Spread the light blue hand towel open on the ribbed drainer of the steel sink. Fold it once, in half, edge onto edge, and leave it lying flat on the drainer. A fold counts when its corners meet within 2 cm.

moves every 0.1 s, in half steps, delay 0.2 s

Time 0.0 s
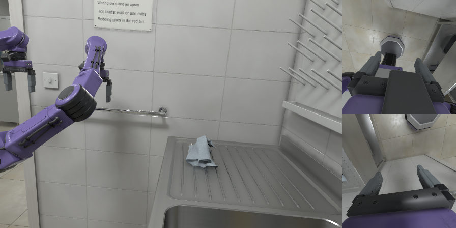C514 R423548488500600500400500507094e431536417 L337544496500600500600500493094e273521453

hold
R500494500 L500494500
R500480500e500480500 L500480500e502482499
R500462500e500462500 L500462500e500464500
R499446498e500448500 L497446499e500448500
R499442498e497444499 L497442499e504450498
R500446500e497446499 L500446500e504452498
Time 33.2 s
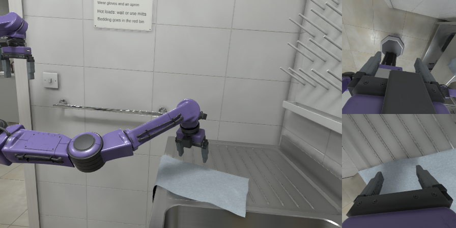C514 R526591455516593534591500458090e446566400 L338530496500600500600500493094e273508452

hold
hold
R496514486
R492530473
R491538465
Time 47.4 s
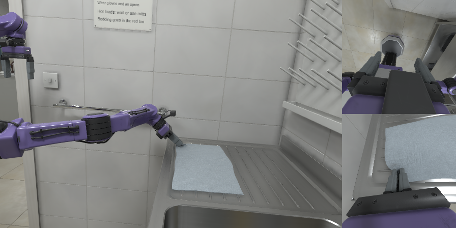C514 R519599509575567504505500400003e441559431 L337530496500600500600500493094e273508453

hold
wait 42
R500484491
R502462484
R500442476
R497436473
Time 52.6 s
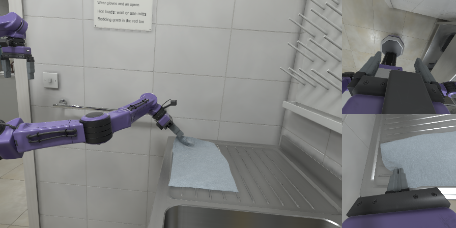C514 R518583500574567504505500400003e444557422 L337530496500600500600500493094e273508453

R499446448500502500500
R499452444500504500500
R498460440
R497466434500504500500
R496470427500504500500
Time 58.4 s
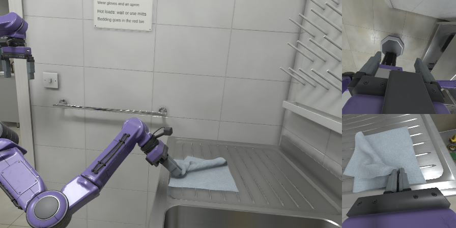C514 R514598433574567495493500400024e429599375 L337530496500600500600500493094e273508453

R497480499501498502500
R496462500500498504500
R493450503500496504500
R493448503500496504505
R493448503
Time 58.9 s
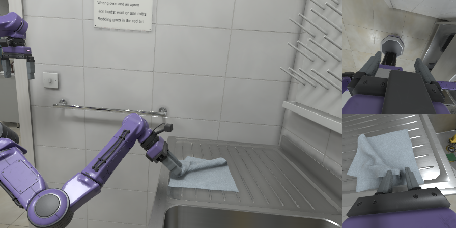C514 R513592433573568496495500400035e431596375 L338530496500600500600500493094e273508453

R492450501499498503500
R494466501501498502500
hold
R500496500
hold
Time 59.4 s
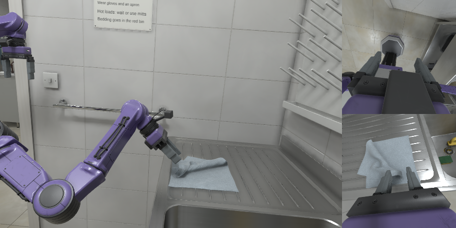C514 R512583433572569498497500400040e434592376 L337530496500600500600500493094e273508453

hold
R513496536497470503506
R527492571497440508511
R538490597498418510500
R541494602498414510503
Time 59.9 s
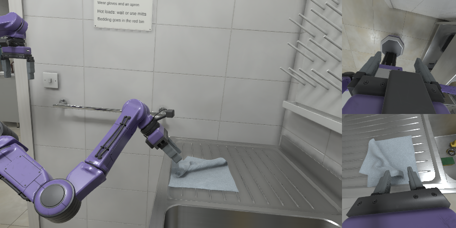C514 R514582438570571508512499401051e435592379 L337530496500600500600500493094e273508453

R540502600499416507500
R539510599498420505503
R538520597495424504500
R540528596495426504503
R538530591495430504500
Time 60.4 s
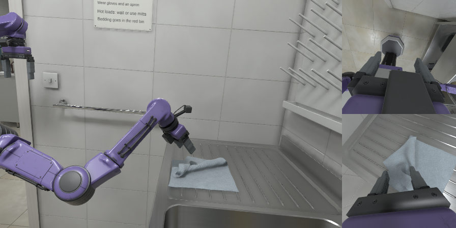C514 R522583459550576542564500423057e440587388 L337530496500600500600500493094e273508452

R534530583497436503500
R528518558498452501500
hold
hold
R502498499
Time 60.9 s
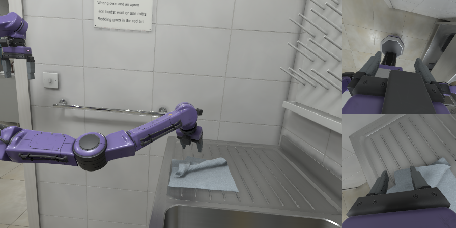C514 R530590477523579557593500463060e446566406 L338530496500600500600500493094e273508452

hold
hold
hold
hold
hold
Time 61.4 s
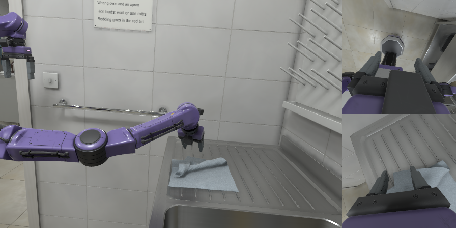C514 R530589477523579557593500463060e446566406 L338530496500600500600500493094e273508452

R498498501
hold
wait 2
R500516504500498500497
R500532509
R499544512500498500497
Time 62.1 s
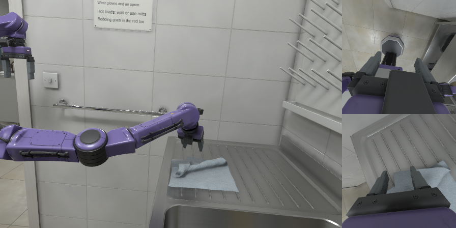C514 R530589477523579557593500463060e446566406 L337530496500600500600500493094e273508453

R498544510500498500500
R499538507
R499532503
R498520501
hold
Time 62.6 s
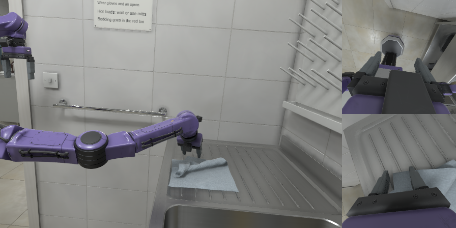C514 R530599479522579557593500464054e446568406 L338530496500600500600500493094e273508452

hold
hold
R504502498
R507502497501500502492
R511502495
R511502495500500500490
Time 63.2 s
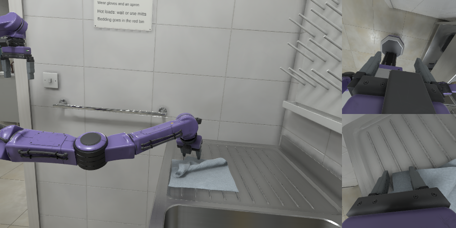C514 R530600479522579557593500464053e446568406 L337530496500600500600500493094e273508453

R511504495500500500490
R511504495500500500490
R511504495498500501490
R511504495498500501494
R511504495
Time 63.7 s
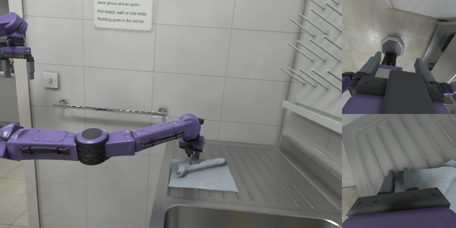C514 R532600478522578558593500465026e446565409 L337530496500600500600500493094e273508452

R511502495500500500490
R511502495500500500490
R510502498500500500504
hold
hold
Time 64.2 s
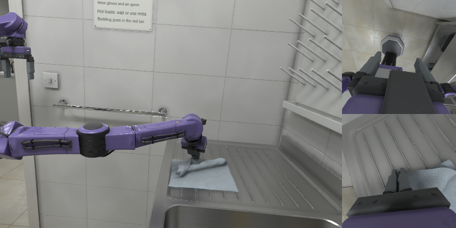C514 R534600477522579558594500465010e446562412 L337530496500600500600500493094e273508452

R502502499
R502502499500500500495
R500502500500500500493
R500502500500500500495
hold
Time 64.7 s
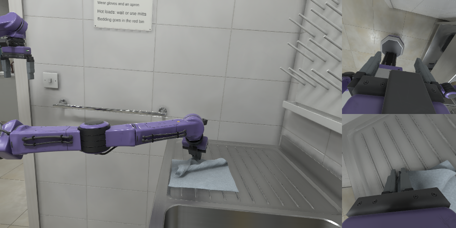C514 R535600477522579558593500464003e445561414 L337530496500600500600500493094e273508452

hold
hold
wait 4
R502484495500506500500
R506464489502512499500
R511448484504516498500
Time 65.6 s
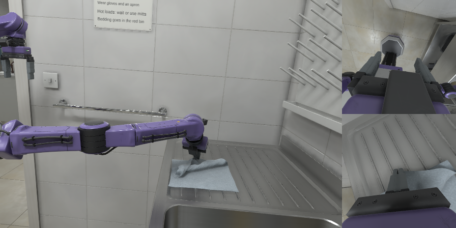C514 R535600477522579558593500464003e446561413 L337530496500600500600500493094e273508452

R513442479505516498500
R516444476505520498500
R518448470505526498500
R522452466505532496500
R524454459505536496500e502526475
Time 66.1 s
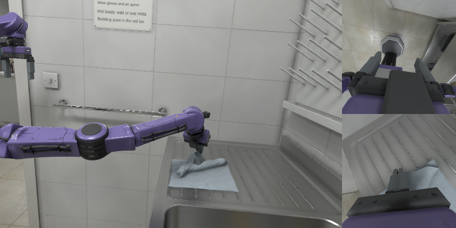C514 R538589472530576557588500453003e446564408 L337530496500600500600500493094e273508453

R526456456505538496500e499518478
R527460451504540494500e499518478
R528466449506542493500
R529472446506546493500
R532482442506548493500
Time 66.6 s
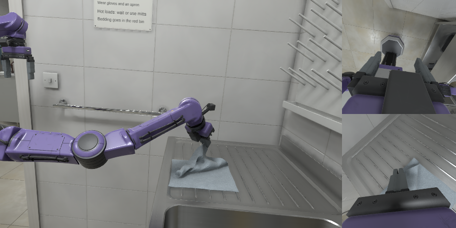C514 R544579463548573549572500430003e446569403 L337530496500600500600500493094e273508453

R531490441505552491500
R531500441503550492500
R529506441503548492500
R528516444501542493500
R525522448501538493500
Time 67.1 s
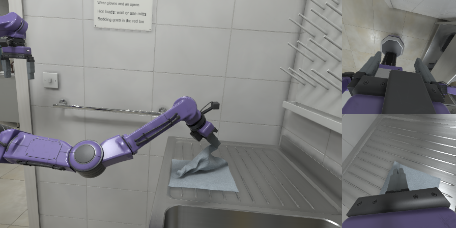C514 R551576450567568530541500409003e445574400 L337530496500600500600500493094e273508453

R524528450500534496500
R521528454500532496500
R514520468501522497500
hold
hold
